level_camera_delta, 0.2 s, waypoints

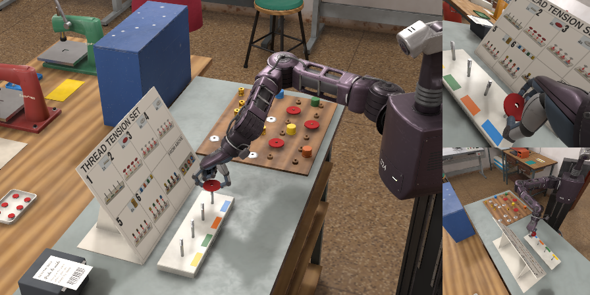R -42 1049 1338, -1 98 -21, -100 0 8, 27, tips 13 12 91, 14 67 92, 6 38 52, -9 36 47, -18 35 43. Base. Camera 1127, -1 57 82, 100 2 0

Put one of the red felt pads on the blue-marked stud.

R499507500500500500485t501511497i502488497m500500500r501500500l501499501 B500500500
